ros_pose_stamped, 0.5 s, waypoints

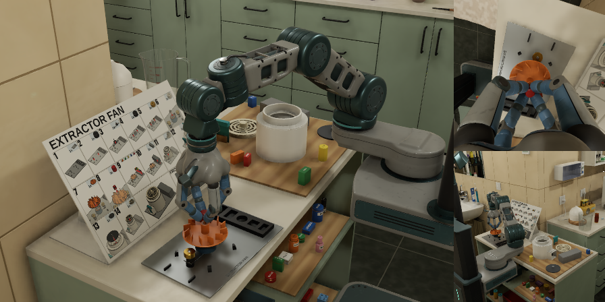R 383 466 115, 0 0 -100, 86 -52 0, 11, tips 0 -14 156, 16 0 156, 0 15 156, -14 0 157. Base. Camera -175 1286 797, 46 -75 -47, -86 -51 -1
pose: {position: {x: 0.3831, y: 0.4661, z: 0.1150}, orientation: {x: -0.870, y: -0.492, z: 0.002, w: 0.000}}
gripper: {position: 0.0107}
thumb: {thumb_x: 0.0000, thumb_y: -0.0145, thumb_z: 0.1562}
index: {index_x: 0.0158, index_y: 0.0000, index_z: 0.1563}
middle: {middle_x: 0.0000, middle_y: 0.0152, middle_z: 0.1560}
ring: {ring_x: -0.0140, ring_y: 0.0000, ring_z: 0.1566}
base: {forward: 0.0000, left: 0.0000, turn_left: 0.000}

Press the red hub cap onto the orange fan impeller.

pose: {position: {x: 0.3831, y: 0.4662, z: 0.1149}, orientation: {x: -0.870, y: -0.492, z: 0.002, w: 0.000}}
gripper: {position: 0.0001}
thumb: {thumb_x: 0.0000, thumb_y: -0.0004, thumb_z: 0.1479}
index: {index_x: -0.0096, index_y: -0.0005, index_z: 0.1403}
middle: {middle_x: 0.0010, middle_y: -0.0086, middle_z: 0.1410}
ring: {ring_x: 0.0100, ring_y: -0.0010, ring_z: 0.1423}
